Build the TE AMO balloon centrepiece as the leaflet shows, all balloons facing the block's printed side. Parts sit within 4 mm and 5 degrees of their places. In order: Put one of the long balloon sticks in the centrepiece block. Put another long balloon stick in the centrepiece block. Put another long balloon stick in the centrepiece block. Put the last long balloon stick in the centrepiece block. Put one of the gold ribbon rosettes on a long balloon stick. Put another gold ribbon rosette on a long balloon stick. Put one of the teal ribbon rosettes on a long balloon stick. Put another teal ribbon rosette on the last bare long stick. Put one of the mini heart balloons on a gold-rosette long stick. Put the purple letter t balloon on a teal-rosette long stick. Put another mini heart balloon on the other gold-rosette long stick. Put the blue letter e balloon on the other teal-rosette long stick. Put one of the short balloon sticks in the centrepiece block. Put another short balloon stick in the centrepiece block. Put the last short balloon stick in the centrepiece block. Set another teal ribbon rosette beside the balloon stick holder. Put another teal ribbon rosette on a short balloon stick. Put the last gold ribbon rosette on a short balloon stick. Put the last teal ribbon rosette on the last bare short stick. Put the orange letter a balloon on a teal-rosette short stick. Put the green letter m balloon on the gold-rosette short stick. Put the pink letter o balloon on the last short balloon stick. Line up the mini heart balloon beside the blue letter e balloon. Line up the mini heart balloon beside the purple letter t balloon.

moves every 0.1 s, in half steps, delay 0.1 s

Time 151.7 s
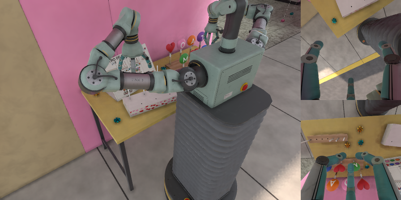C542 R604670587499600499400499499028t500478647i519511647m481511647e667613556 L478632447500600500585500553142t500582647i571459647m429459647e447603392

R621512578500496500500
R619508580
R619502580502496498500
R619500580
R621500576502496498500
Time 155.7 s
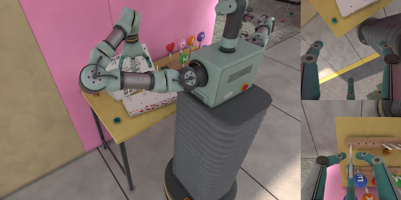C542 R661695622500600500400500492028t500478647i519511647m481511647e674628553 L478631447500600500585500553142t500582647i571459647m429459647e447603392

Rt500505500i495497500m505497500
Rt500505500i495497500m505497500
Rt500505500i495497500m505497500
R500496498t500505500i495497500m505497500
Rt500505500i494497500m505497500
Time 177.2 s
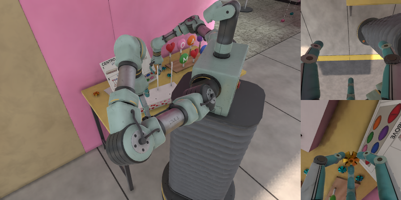C542 R499723576500600500447500585036t500475646i522513646m477514646e561630573 L485632380500600500542500591142t500582647i571459647m429459647e490603318

B499508562
B499506553
B499505544
B500504534
B500503523
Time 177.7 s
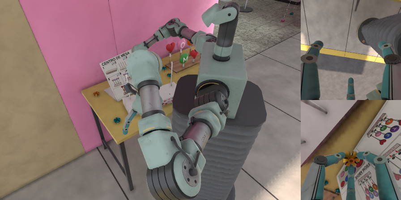C542 R474723557500600500432500574036t500475646i522513646m477514646e537630566 L495632362500600500525500597142t500582647i571459647m429459647e509603302

B500501511
hold
hold
hold
hold
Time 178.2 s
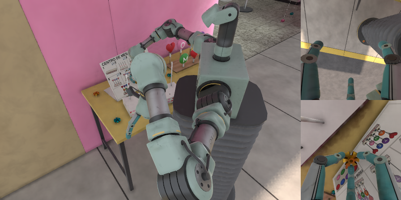C542 R470723554500600500430500572036t500475646i522513646m477514646e531630563 L496632360500600500522500598142t500582647i571459647m429459647e514603299

hold
R500474496
R495450492
R489418491
R485396487
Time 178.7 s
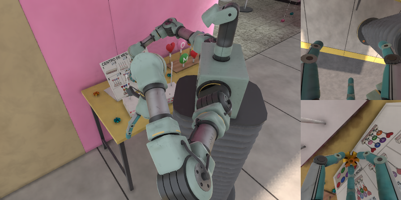C542 R469719554500600500430500572036t500475646i522513646m477514646e532628564 L496632360500600500522500597142t500582647i571459647m429459647e514603299

R483382481
R482376475
R484376465
R485378457500502500500
R487382447
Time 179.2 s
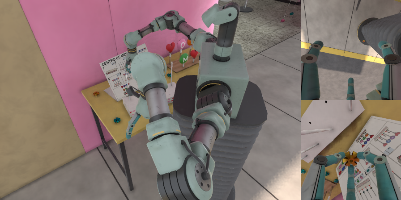C542 R465693548499600500430500572035t500475646i522513646m477514646e532614563 L496632360500600500522500597142t500582647i571459647m429459647e514603299

R486388435e476428468
R485394421500502498500e469428460
R486402409
R488416405
R490436410500502500500
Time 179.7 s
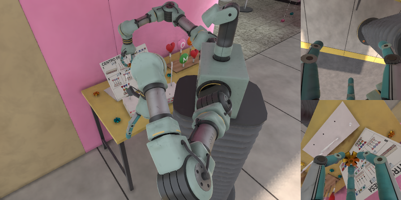C542 R462674534500600500431500573035t500475646i522513646m477514646e528602557 L496632360500600500522500597142t500582647i571459647m429459647e514603299

R494476436500502500500
R498510466
R501524488
hold
R504506502
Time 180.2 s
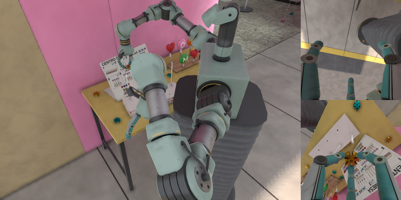C542 R460672524500600500432500573035t500475646i522513646m477514646e524598552 L496632359500600500522500597142t500582647i571459647m429459647e514603299

R504500502
hold
hold
hold
hold
hold
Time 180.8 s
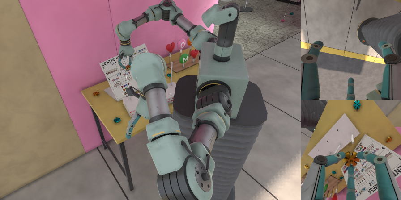C542 R460672524500600500432500573035t500475646i522513646m477514646e524598552 L496632359500600500522500597142t500582647i571459647m429459647e514603299

R493496488
R484494477500502500500
R484494477
hold
hold
R502498500
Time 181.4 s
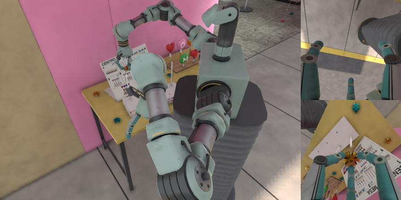C542 R458672521500600500433500574035t500475646i522513646m477514646e521598550 L496632359500600500522500597142t500582647i571459647m429459647e514603299

hold
hold
hold
hold
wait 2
R501508492
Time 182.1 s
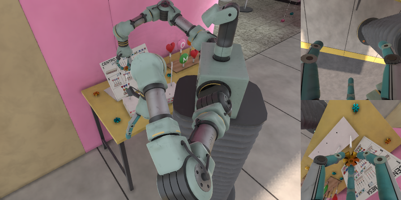C542 R458672521500600500433500574035t500475646i522513646m477514646e521598550 L496632359500600500522500597142t500582647i571459647m429459647e514603299

R499518482
R496528476500498500500
R496528476
R497526484
R499522492
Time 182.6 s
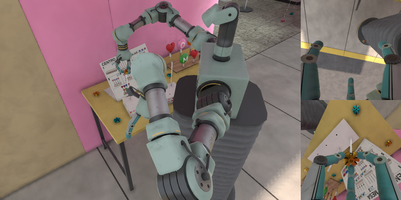C542 R457676517500600500432500573035t500475646i522513646m477514646e518599548 L496632359500600500522500597142t500582647i571459647m429459647e514603299

R502520498
R504518500
R504512500
hold
hold
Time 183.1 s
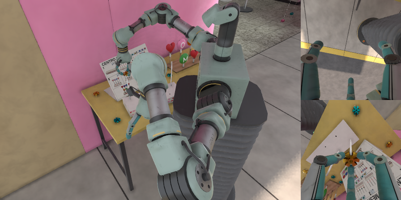C542 R456679516499600500432500573035t500475646i522513645m478513646e517601548 L497632359500600500522500597142t500582647i571459647m429459647e514603299

R502510504
hold
hold
hold
hold
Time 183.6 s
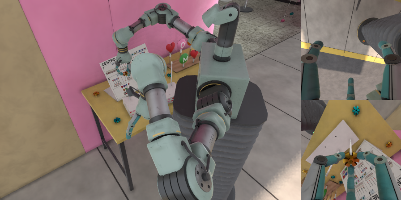C542 R456679516499600500432500573034t500475646i521513645m477513646e517601548 L496632359500600500522500597142t500582647i571459647m429459647e514603299

hold
hold
R504496504
R504484506
R505472510
R505460514
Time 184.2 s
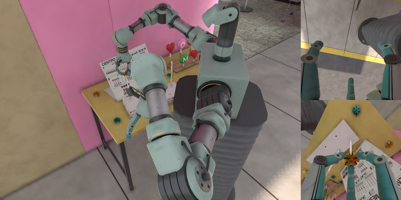C542 R456679517500600500432500573035t500475646i522513646m477513646e517601548 L496632359500600500522500597142t500582647i571459647m429459647e514603299

R509452521
R510450527
R510470523
R507492516
R505506508
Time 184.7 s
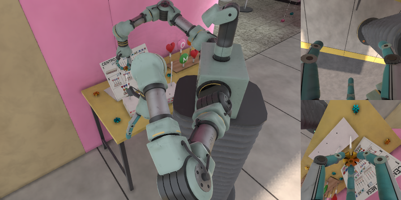C542 R457671520500600500432500573035t500475646i522513646m477513646e521597549 L497632359500600500522500597142t500582647i571459647m429459647e514603299

hold
hold
hold
hold
hold
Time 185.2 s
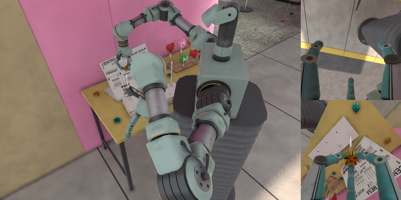C542 R458672521500600500432500573035t500475646i522513646m477513646e521598550 L496632359500600500522500597142t500582647i571459647m429459647e514603299

hold
hold
hold
R499508490
R499520480
R498528476
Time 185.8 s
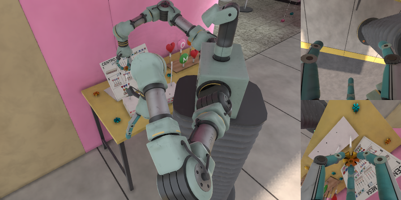C542 R457672521500600500432500573035t500475646i522513646m477513646e521598550 L496632360500600500522500597142t500582647i571459647m429459647e514603299

R498530476
R499528484
R501524492
R502520498
R502516500
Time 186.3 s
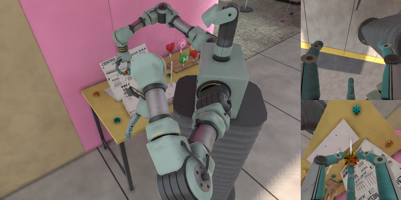C542 R457678517500600500432500573035t500475646i522513646m477513646e518601548 L496632359500600500522500597142t500582647i571459647m429459647e514603299

R502510502
R504510502
hold
hold
hold
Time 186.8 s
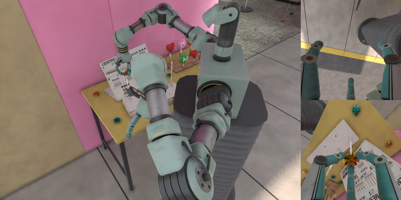C542 R456679517499600500432500573034t500475646i521513645m478513646e517602548 L496632359500600500522500597142t500582647i571459647m429459647e514603299

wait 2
R504496504
R504484506
R503472510
R503460514
R507450520
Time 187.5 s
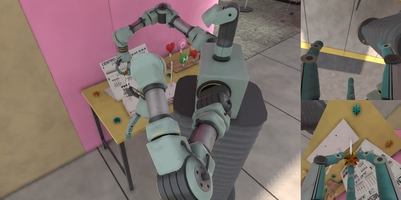C542 R456678517500600500432500573035t500475646i522513646m477513646e518601548 L496632359500600500522500598142t500582647i571459647m429459647e514603299

R512450523
R511468519
R507492514
R505506508
hold
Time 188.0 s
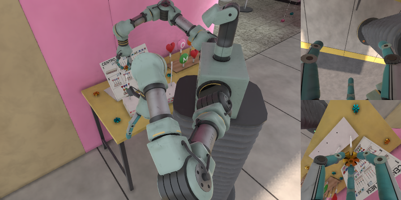C542 R458670521500600500432500573035t500475646i522513646m477513646e521597550 L497632359500600500522500597142t500582647i571459647m429459647e514603299

hold
R504498500
hold
hold
hold
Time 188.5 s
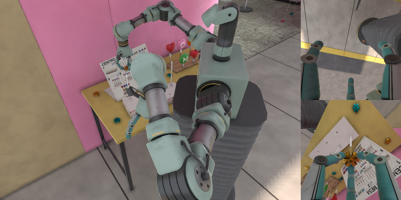C542 R458672521500600500432500573035t500475646i522513646m477513646e521598550 L496632359500600500522500597142t500582647i571459647m429459647e514603299

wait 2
R499510490
R499520482
R496528476
R496528476500502500500
R497526484
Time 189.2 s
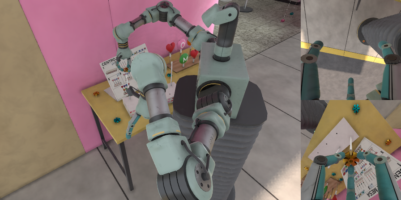C542 R457674519500600500432500573035t500475646i522513646m477513646e519599549 L496632359500600500522500597142t500582647i571459647m429459647e514603299

R499524492
R502522498
R504518500
R504512500
hold
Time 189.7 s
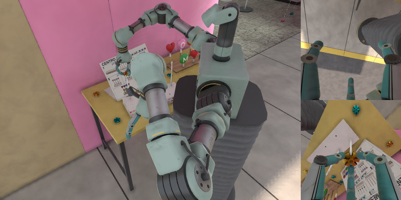C542 R456679517500600500433500574035t500475646i522513645m478513646e517601548 L496632359500600500522500597142t500582647i571459647m429459647e514603299

hold
hold
hold
hold
hold
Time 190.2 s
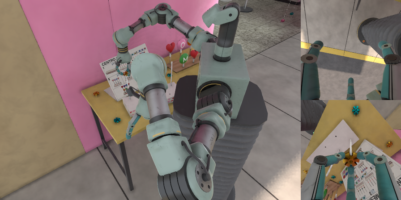C542 R456679516500600500433500574034t500476646i521513645m478513646e517602548 L496632359500600500522500597142t500582647i571459647m429459647e514603299

R504498504
R504484504
R505472508
R505460512
R509452519
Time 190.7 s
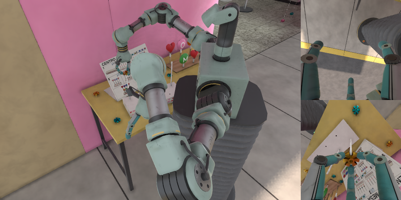C542 R456677517500600500433500574035t500475646i522513646m478513646e517601548 L496632360500600500522500597142t500582647i571459647m429459647e514603299

R510450523
R507470522
R505492514
R503506508
hold
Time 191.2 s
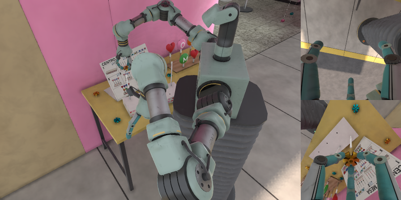C542 R458671521500600500433500574035t500475646i522513646m478513646e521598549 L497632359500600500522500597142t500582647i571459647m429459647e514603299

hold
hold
hold
hold
hold
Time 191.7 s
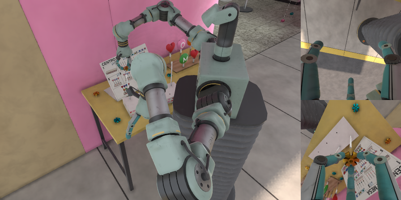C542 R457672521500600500433500574035t500475646i522513646m478513646e521598550 L496632359500600500522500597142t500582647i571459647m429459647e514603299

hold
R513494479
R523492454
R529504424
R528526404
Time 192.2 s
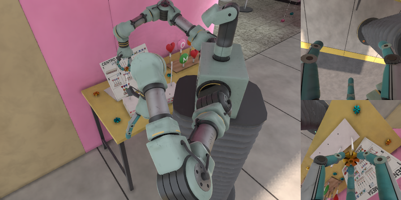C542 R459671517500600500433500574035t500475646i522513646m478513646e521597549 L496632360500600500522500597142t500582647i571459647m429459647e514603299

R522558400
R514582405
R508600415498500500500
R507606421
R505610428
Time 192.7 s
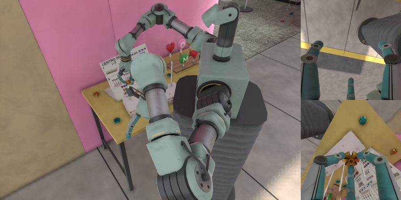C542 R462685498500600500433500574035t500475646i522513646m478513646e512600542 L496632359500600500522500597142t500582647i571459647m429459647e514603299

R506612431
R506614433
R506614433
R508614435
R510614435
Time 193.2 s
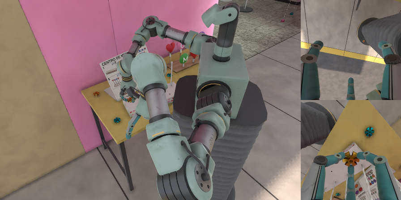C542 R462711482500600500433500574035t500475646i522513646m478513646e499616531 L496632359500600500522500597142t500582647i571459647m429459647e514603299

R514612435
R516604433
R514586439498498502500
R515566447
R510540465
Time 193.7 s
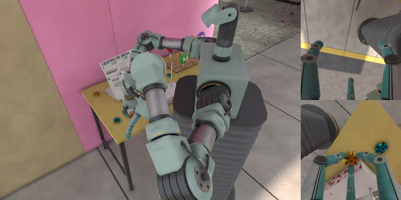C542 R464732469500600499432501574035t500475646i522513646m478513646e492632519 L496632359500600500522500597142t500582647i571459647m429459647e514603299

hold
R504506496
hold
hold
hold
R502514502t500511496i488492495m512493495
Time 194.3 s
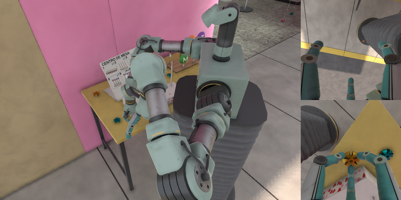C542 R465734467500600499432500573035t500475646i522513646m478513646e492634518 L496632359500600500522500597142t500582647i571459647m429459647e514603299

R502530500t500519492i478487489m522487489
R502544502t500525488i471483483m529483482
R502546502t500523488i473484483
R500532504t500513493i483489490m517490490
Rt500495499i501500499m500500498
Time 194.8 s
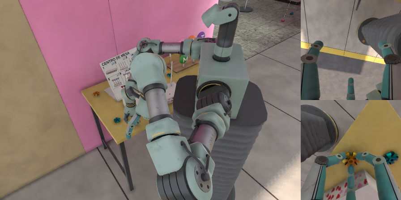C542 R465741467500600499432501573028t500479645i519512645m481512645e492640516 L496632359500600500522500597142t500582647i571459647m429459647e514603299

R502504502t500483501i514507501m486507501
Rt500482502i517509502m484509502
Rt500481502i519511502m482511502
Rt500493500i509505501m487508501
Rt500499500i502501500m492505500
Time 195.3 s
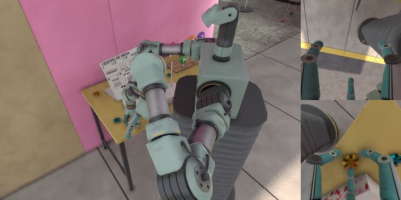C542 R464743467500600499432500573062t500460647i533519646m467519647e492641516 L496632359500600500522500597142t500582647i571459647m429459647e514603299

R502494502t500503500i498499500
R502472502t500502500m499501500
R502446502m501500500
R502428502m502499500
R502426502m503498500
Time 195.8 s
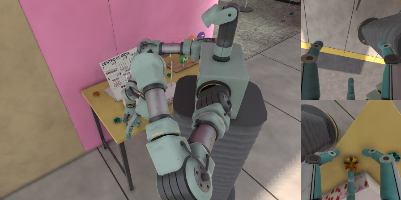C542 R465740467500600499432500573069t500460647i535520647m460523647e492638517 L496632359500600500522500597142t500582647i571459647m429459647e514603299

R504446502m504498500
Rm504498500
Rm504498500
Rm503498500
hold
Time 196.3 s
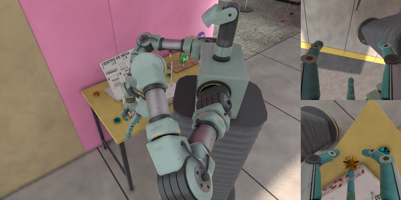C542 R465730467500600499432500573065t500460647i535520647m464521647e492631519 L496632359500600500522500597142t500582647i571459647m429459647e514603299

hold
Rm501499500
hold
R502498502500498500500
R500498502500496500500
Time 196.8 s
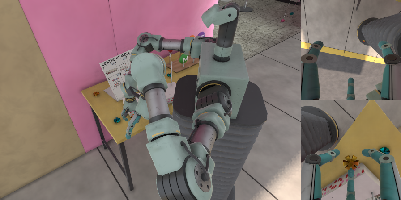C542 R465730467500600499432500573063t500460647i535520647m466519647e492631519 L496632359500600500522500597142t500582647i571459647m429459647e514603299

R500498502500496500500
R502498502500496500500m499500500
hold
hold
hold
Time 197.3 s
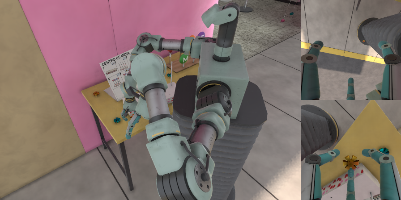C542 R465730467500600499430500572064t500460647i535520647m466519647e492631519 L496632359500600500522500597142t500582647i571459647m429459647e514603299

hold
Rm499501500
hold
hold
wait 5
R502496504500492500500
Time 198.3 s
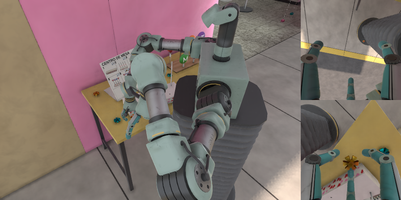C542 R465730467500600499430500572064t500460647i535520647m465520647e492631519 L496632359500600500522500597142t500582647i571459647m429459647e514603299

R504496506500482500500m501500500
R507496508500472500500
R507496508500462500500
R507494510500456500500
R507494510500454500500
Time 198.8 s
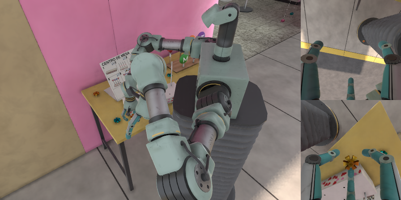C542 R465730468500600499419501559064t500460647i535520647m466520647e492631520 L496632359500600500522500597142t500582647i571459647m429459647e514603299

R509494511500454500500
R509496511500454500500
R509496511500452502500e505502510
R511496511500452502500
R511496513500452500500
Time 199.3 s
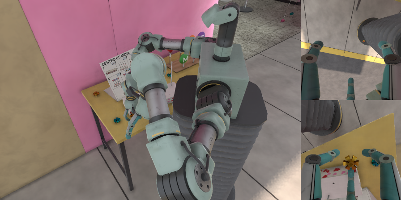C542 R466729470500600499404500530064t500460647i535520647m466520647e494632523 L496632359500600500522500597142t500582647i571459647m429459647e514603299

R511496513500454500500
R509496515500454500500
R509496515500454500500
R509498515500452500500m499500500
R509496513500452500500
